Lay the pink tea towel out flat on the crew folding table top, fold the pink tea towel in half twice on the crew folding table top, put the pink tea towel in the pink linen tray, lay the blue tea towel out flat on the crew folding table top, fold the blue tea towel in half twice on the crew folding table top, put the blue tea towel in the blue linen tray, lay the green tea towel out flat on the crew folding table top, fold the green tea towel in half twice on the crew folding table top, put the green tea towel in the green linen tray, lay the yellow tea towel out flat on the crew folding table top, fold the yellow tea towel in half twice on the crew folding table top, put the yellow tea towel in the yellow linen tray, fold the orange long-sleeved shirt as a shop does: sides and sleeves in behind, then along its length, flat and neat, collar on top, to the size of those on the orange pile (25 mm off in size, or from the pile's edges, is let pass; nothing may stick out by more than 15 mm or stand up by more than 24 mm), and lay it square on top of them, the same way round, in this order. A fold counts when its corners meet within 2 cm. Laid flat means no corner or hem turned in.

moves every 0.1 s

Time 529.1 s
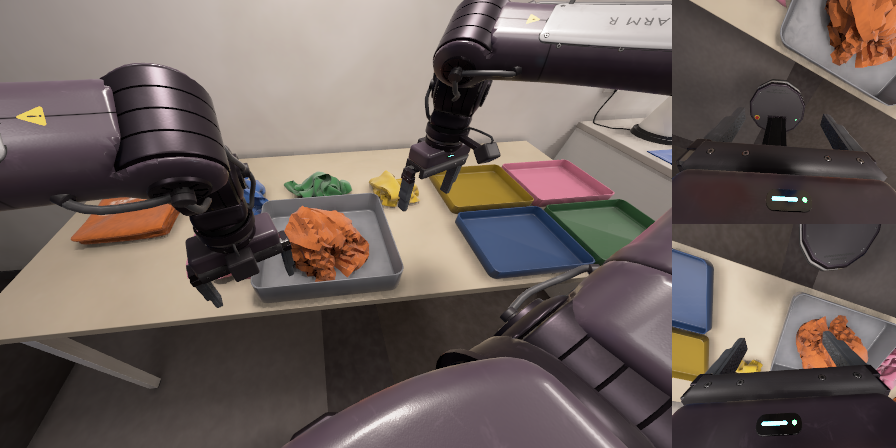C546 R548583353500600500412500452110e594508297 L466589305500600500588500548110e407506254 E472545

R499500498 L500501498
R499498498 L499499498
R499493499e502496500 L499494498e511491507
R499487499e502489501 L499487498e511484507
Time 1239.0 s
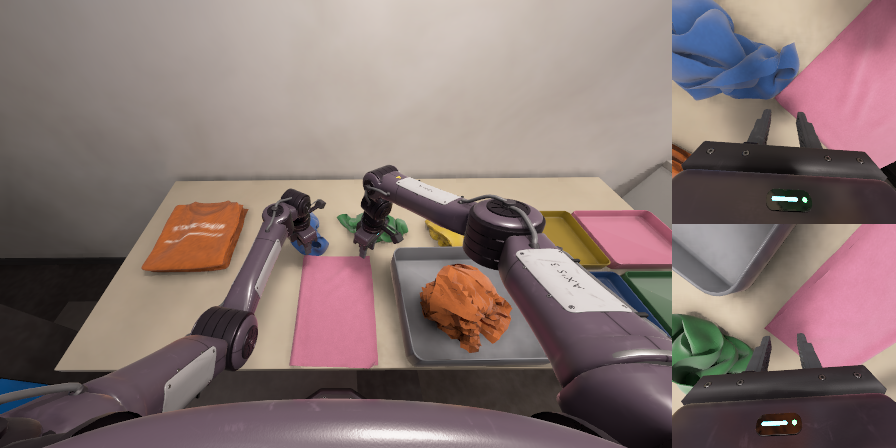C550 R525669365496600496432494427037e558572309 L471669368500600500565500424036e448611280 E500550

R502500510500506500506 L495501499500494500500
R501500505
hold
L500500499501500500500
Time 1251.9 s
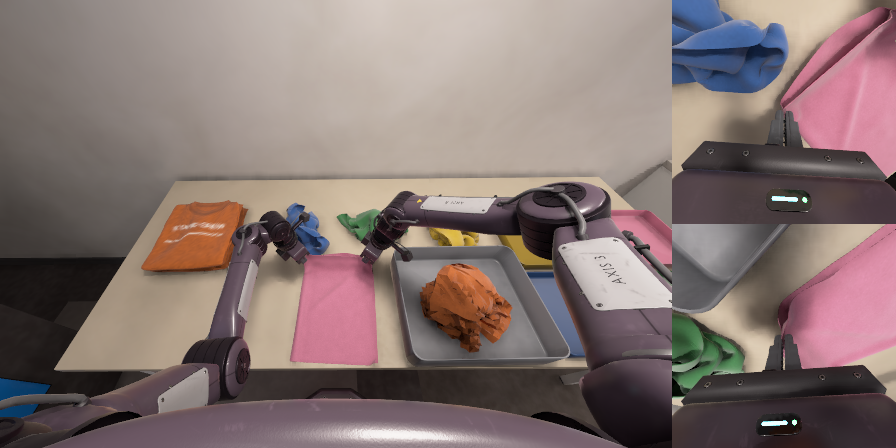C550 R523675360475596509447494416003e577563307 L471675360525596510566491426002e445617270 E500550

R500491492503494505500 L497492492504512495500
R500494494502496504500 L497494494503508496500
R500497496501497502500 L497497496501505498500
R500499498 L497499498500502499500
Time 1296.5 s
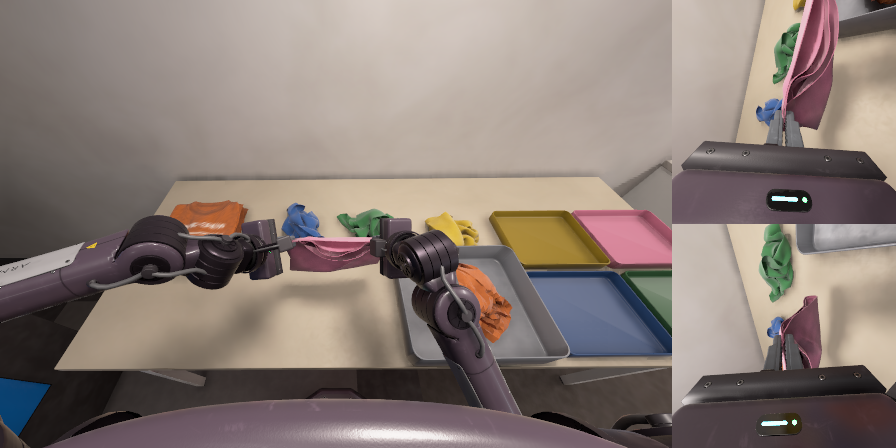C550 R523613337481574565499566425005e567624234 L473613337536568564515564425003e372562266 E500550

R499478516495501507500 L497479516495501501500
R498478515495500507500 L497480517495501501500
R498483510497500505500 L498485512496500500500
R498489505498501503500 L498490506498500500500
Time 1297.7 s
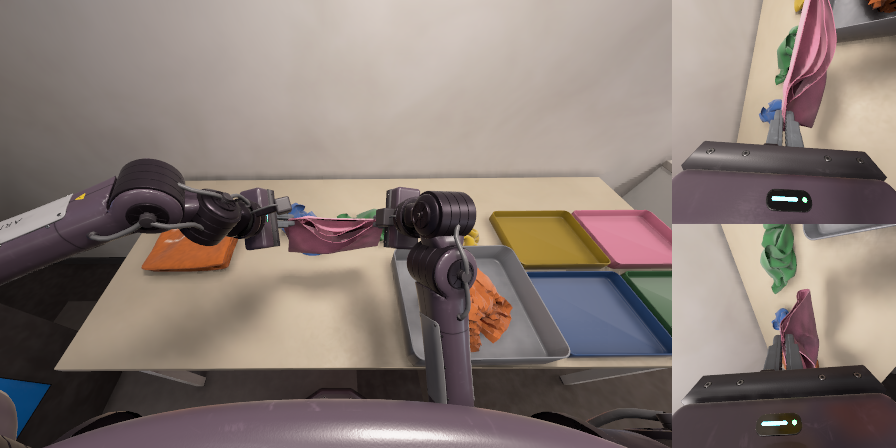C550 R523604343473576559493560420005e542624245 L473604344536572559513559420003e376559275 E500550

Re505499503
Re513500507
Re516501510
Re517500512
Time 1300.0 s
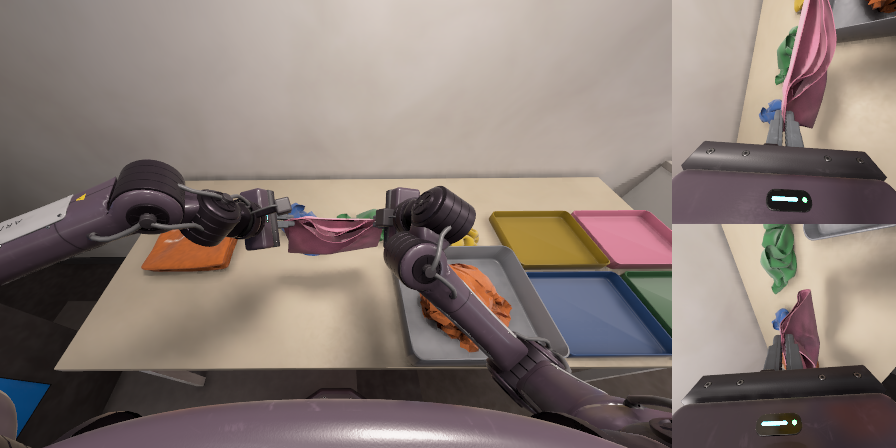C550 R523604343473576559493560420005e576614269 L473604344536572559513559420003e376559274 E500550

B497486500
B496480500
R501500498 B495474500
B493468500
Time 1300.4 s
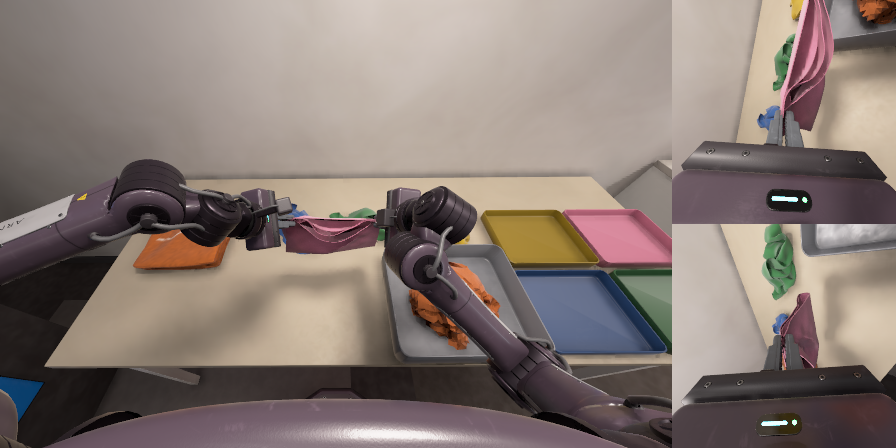C550 R523604343473576559493560420005e577614269 L473604344536572559513559420003e376559275 E500550

B492463500
L498501499 B491459500
B490455501
B489451501
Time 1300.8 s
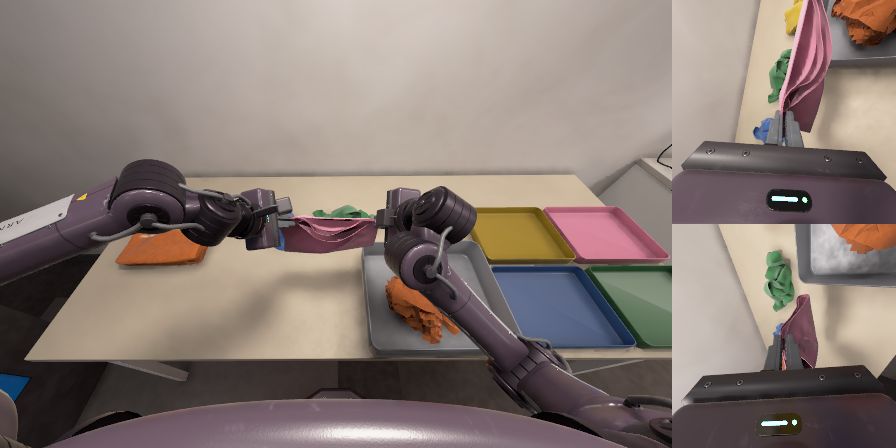C550 R523604343473576559493560420005e574614269 L473604344536572559513559420003e374559275 E500550

B489447500
B488443500
B487440500
B486438501
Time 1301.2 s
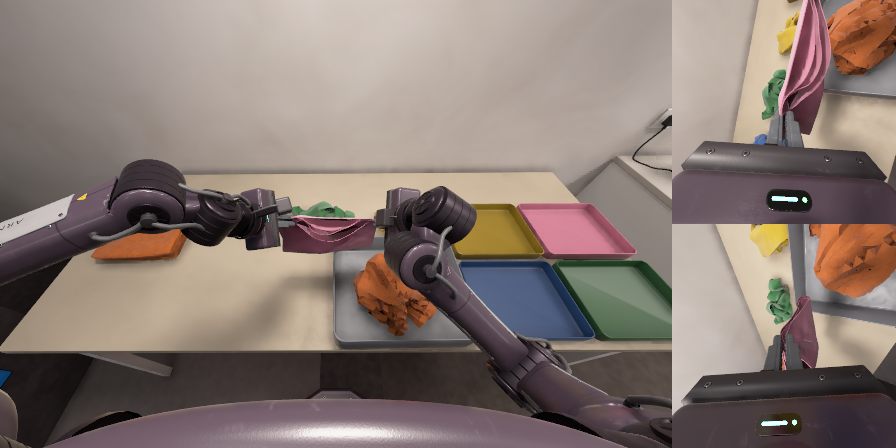C550 R523604343473576559493560420005e573614269 L473604344536572559513559420003e373559275 E500550

B486436501
B486434501
B486433500
B485433500
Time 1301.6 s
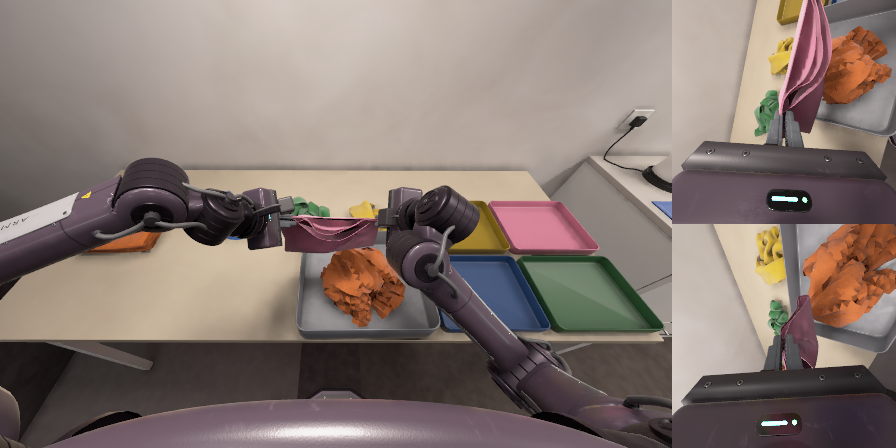C550 R525604344474576559494560420005e581614269 L475604344536572559514559420003e381559276 E500550

B485433500
B486432500
B486433501
B486436501
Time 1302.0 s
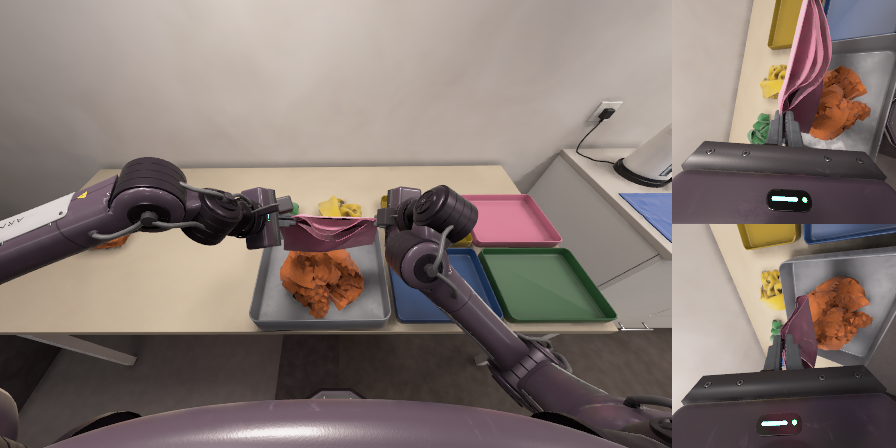C550 R523604343473576559493560420005e575614269 L473603344535573559513559420003e375558275 E500550

B486439501
B487441500
B488443500
B488446500
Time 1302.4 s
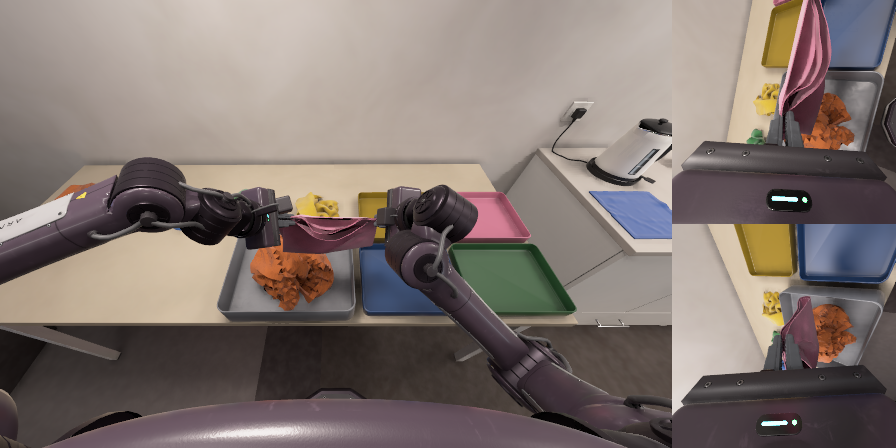C550 R524603344473576559493560420005e574614270 L473603344536572559513559420003e373558276 E500550

B489450500
B490454500
B491459501
B492464501
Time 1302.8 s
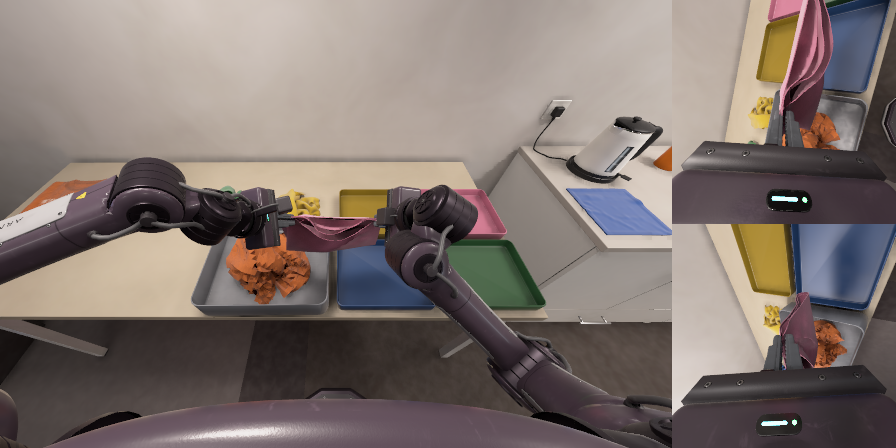C550 R524603343473576559494560420005e577613270 L474604344536572559514559420003e377558276 E500550

B494470501
B495474500
B495479500
B497485500
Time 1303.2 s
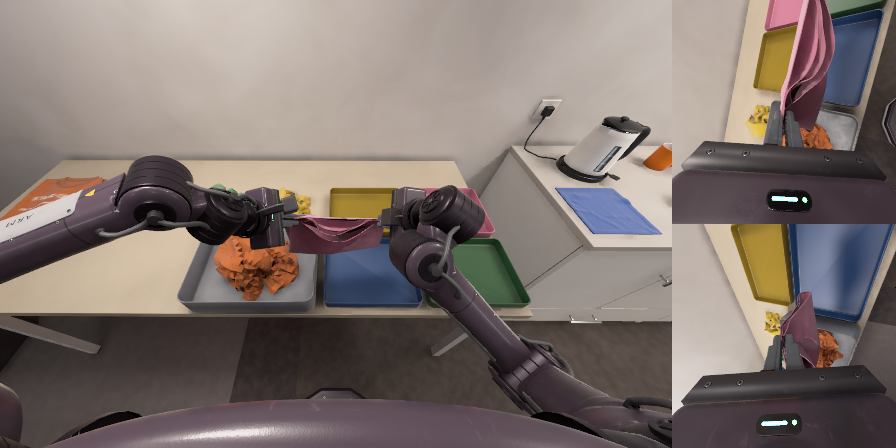C550 R526603343473576559493560420005e578614267 L476604343536572559513559420003e379558277 E500550

B498491500
hold
B501495500
B505488500
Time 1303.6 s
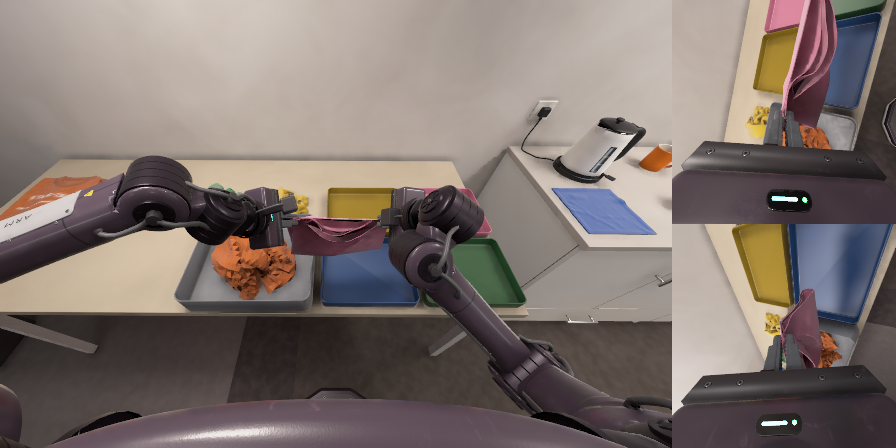C550 R527603343474576559494560420005e581614268 L476604344536572559514559420003e382558277 E500550

B507478500
B510470499
B512462499
B514455500
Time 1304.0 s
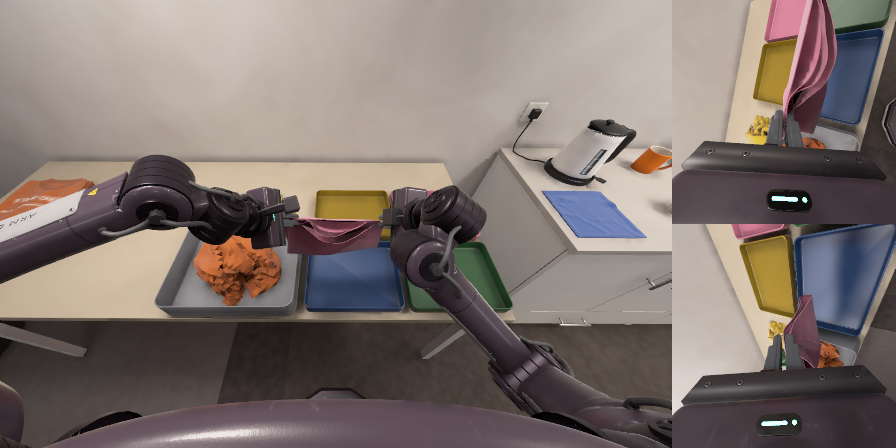C550 R527603343473576559493560420005e578614266 L477604344536572559513559420003e380558277 E500550

B516449500
B518445500
B519441500
B520438499
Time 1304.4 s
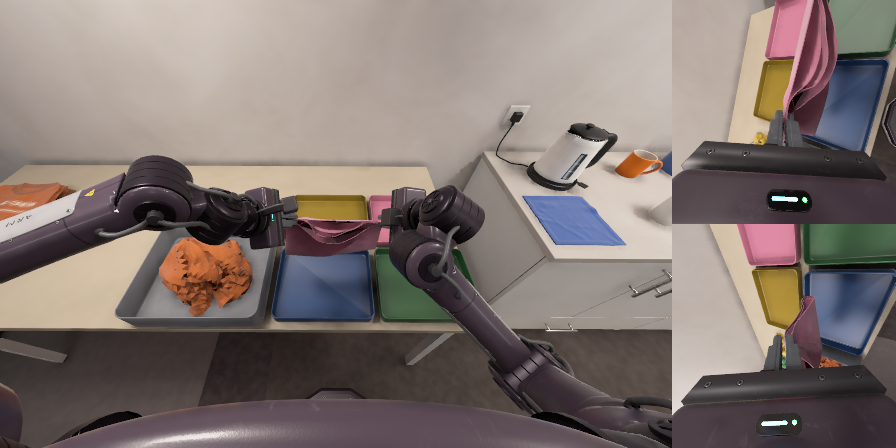C550 R527603343474576559493560420005e581614268 L476604344536572559513559420003e382558277 E500550

B521435499
B521434499
B521435500
B521438500
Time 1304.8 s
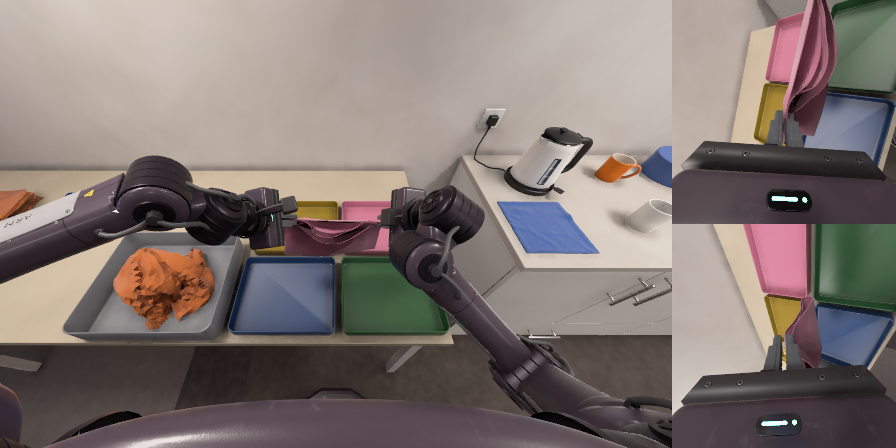C550 R526603343473576559493560420005e576614266 L476604343536572559513559420003e377558276 E500550

B520440500
B518444499
B516449499
B514455500
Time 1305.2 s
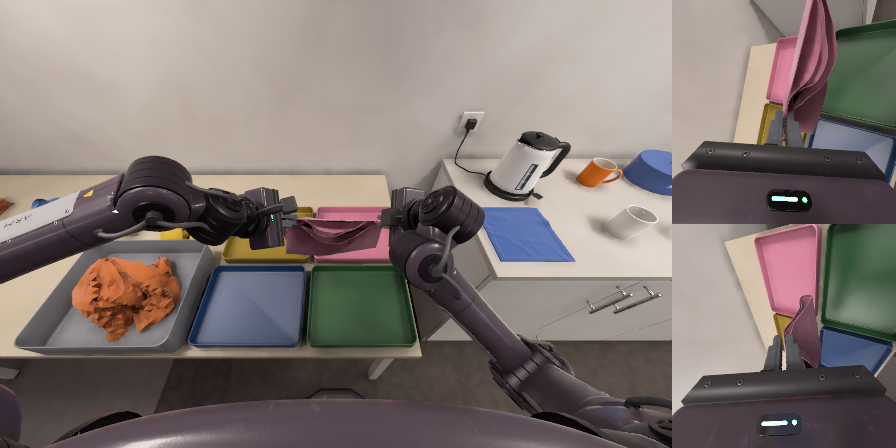C550 R526603343473576559493560420005e577614266 L476604343536572559513559420003e378558275 E500550

B512461500
B510469500
B508477500
B505485500
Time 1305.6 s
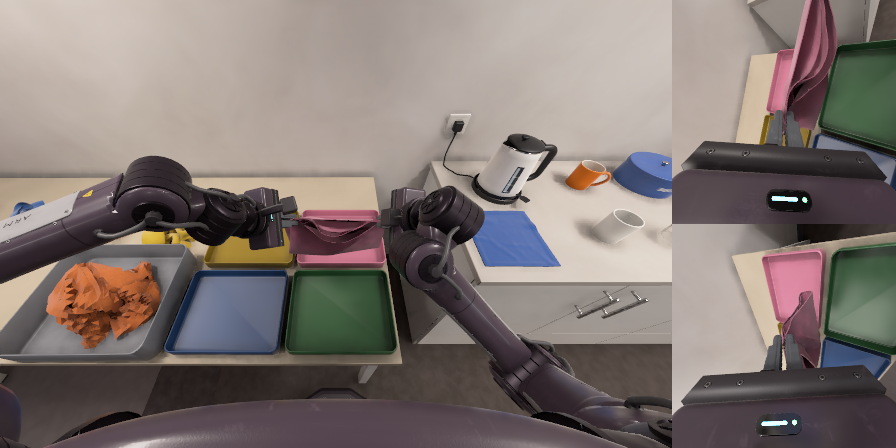C550 R526603343473576559493560420005e578614267 L476603343536572559513559420003e379558276 E500550

hold
hold
hold
hold
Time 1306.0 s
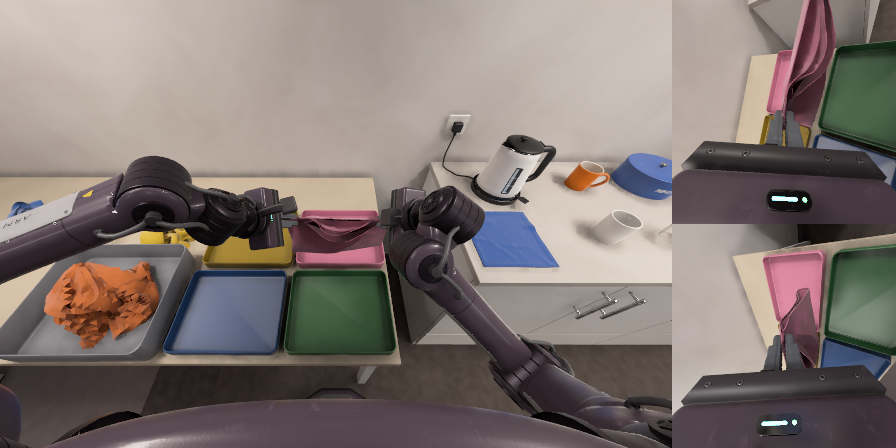C550 R526603343473576559493560420005e581614268 L476603343536572559513559420003e382558277 E500550

hold
hold
hold
hold
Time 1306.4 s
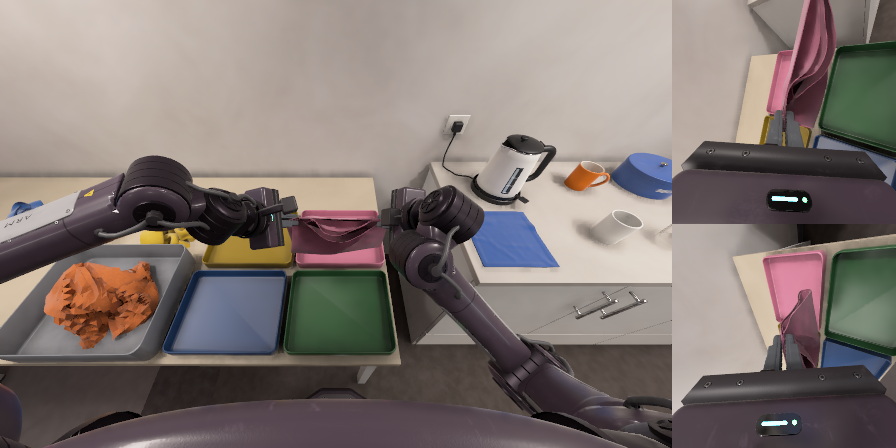C550 R526603343473576559493560420005e580614267 L476604343536572559513559420003e381558277 E500550

hold
hold
hold
hold
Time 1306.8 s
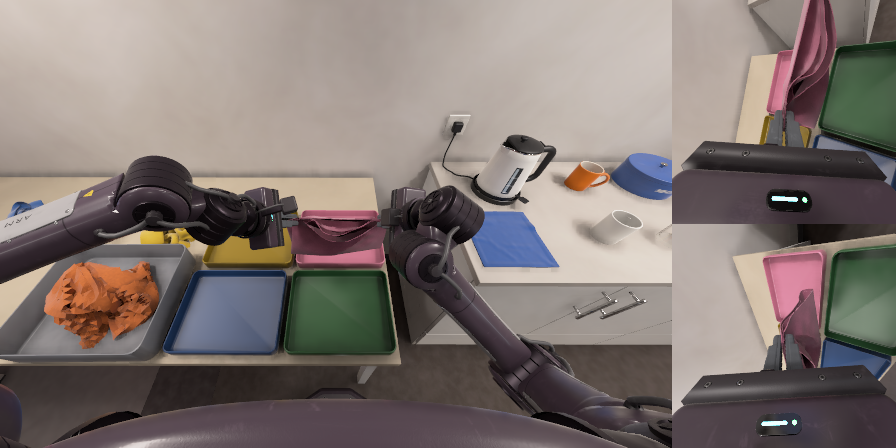C550 R526603343473576559493560420005e581614268 L476604343536572559513559420003e381558277 E500550

hold
hold
hold
hold
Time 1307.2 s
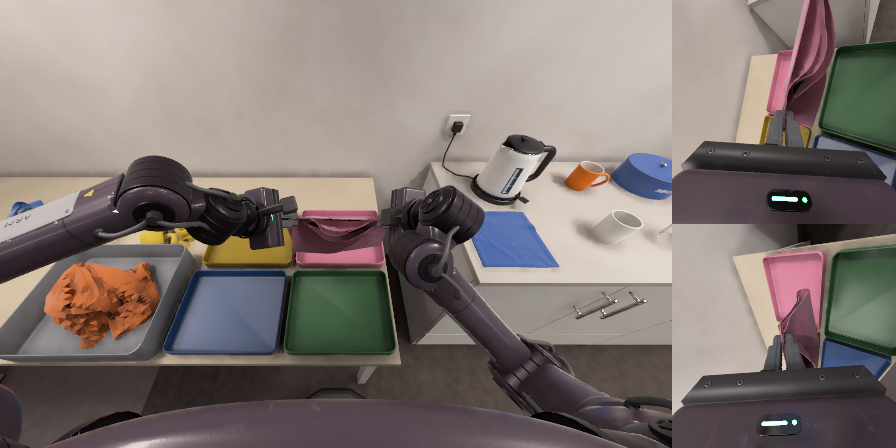C550 R526603343473576559493560420005e580614267 L476604343536572559513559420003e381558277 E500550

hold
hold
hold
hold
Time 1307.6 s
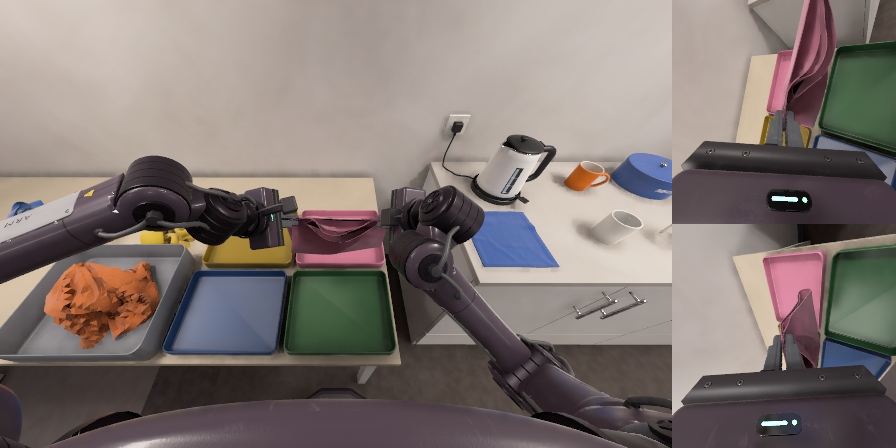C550 R526603343473576559493560420005e580614267 L476604343536572559513559420003e381558277 E500550

hold
hold
Re488508492
Re478514484
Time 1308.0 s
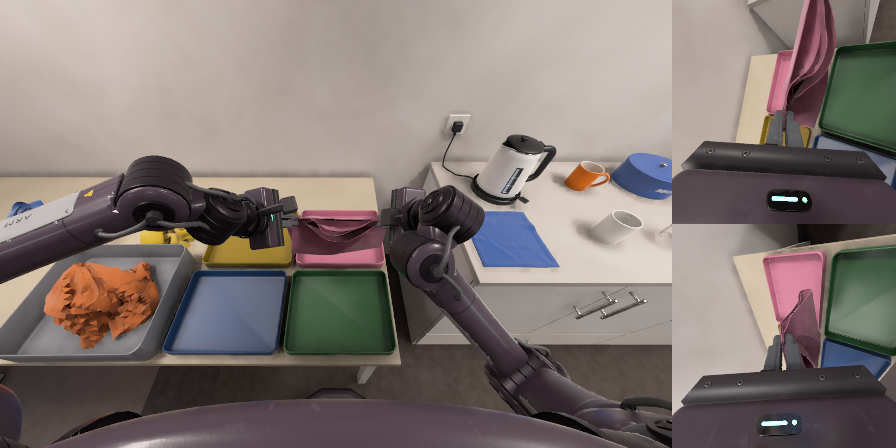C550 R526603343473576559493560420005e579615266 L476604343536572559513559420003e381558277 E500550

Re475514481
Re474512481
Re474511481
Re475509483 L501500499
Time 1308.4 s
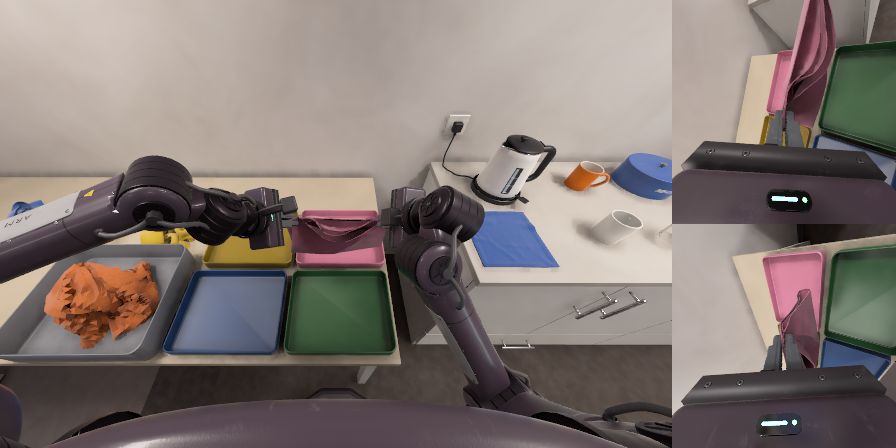C550 R526603343473576559493560420005e569621257 L476604343536572559513559420003e381558277 E500550

Re475507484
Re475505484
Re475504486
R501500500e479502489 L501499499
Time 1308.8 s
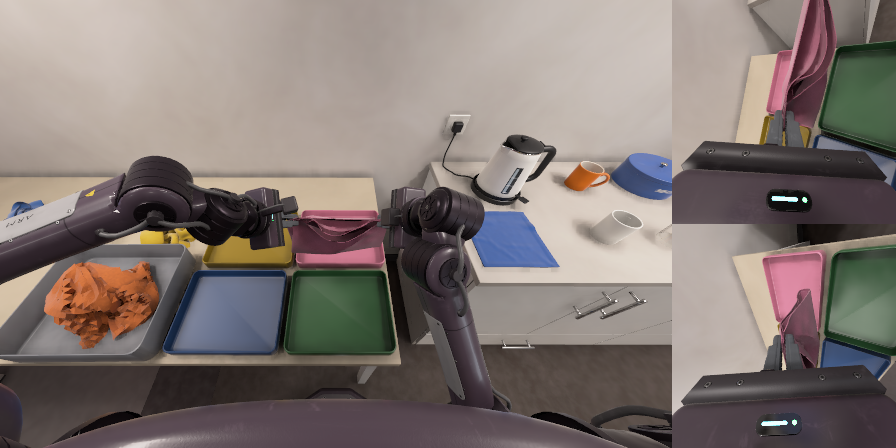C550 R526603343473576559493560420005e559623250 L476604344536572559513559420003e381558277 E500550

R501501503502501498500e490501494 L501500502502499501500
R502504507504501495500 L503503506504498502500
R505508514507501491500 L506507513506497503500
R507511520508502489500 L508509519508497504500
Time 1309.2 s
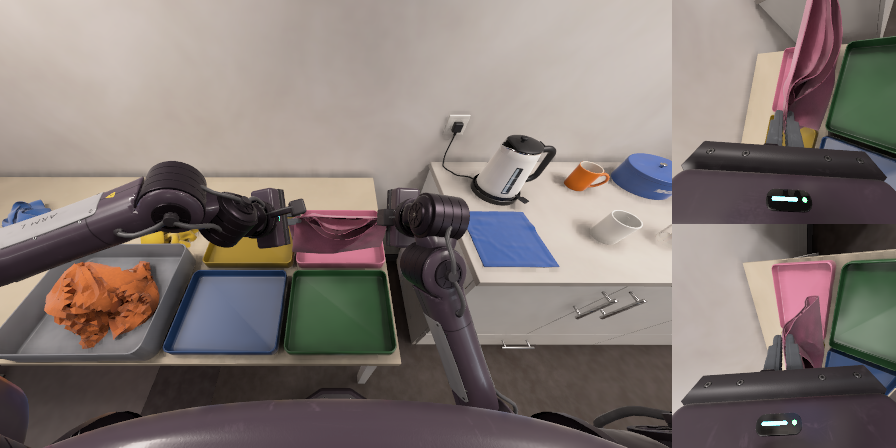C550 R527606348482574565498566425005e561623249 L478606348532569565513564425003e384560280 E500550

R507512524509502488500 L507511523508496504500
R506513527508502490500 L506512526508496503500
R504513532506502494500 L504514531506497502500
R501514537505501498500 L502515535505498502500
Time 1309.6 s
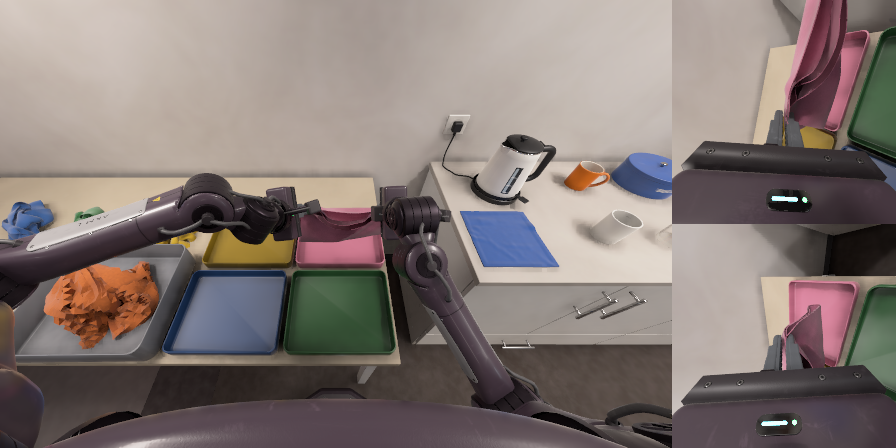C550 R529611359493569572505572431005e571621254 L479611359526565572514571431003e388565284 E500550

R500515539504500500500 L499515539e511506511
R501516539503500501500 L498515541503499501500e512504512
R501515540 L499515541503499501500e515505513
R501516540502501501500 L500517540503499501500
